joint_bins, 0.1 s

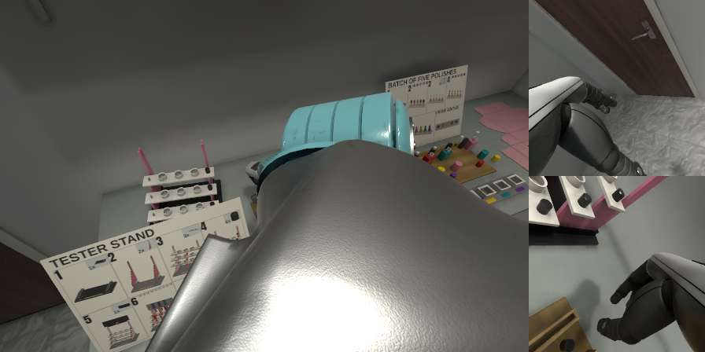R joints -22 9 40 104 12 -53 -5, 228 -553 99, -11 -17 -98, 85 -53 0, 14, tips 15 26 124, 15 67 126, 7 43 74. L joints 75 43 -36 119 61 -115 51, 443 235 552, 0 0 -100, -100 0 0, 96, tips 15 12 123, 21 -106 124, 4 -106 125. Torso joints 496. Base. Head -71 50. Camera 47 -73 749, 21 -61 -76, -95 -32 0

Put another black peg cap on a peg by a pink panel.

124 125 127 126 119 133 144 37 128 128 128 128 128 128 128 128 128 128 128 128 128 128 128 128 255 128 128 128 128 128 128 128 128 128 129 128 128 128 128 128
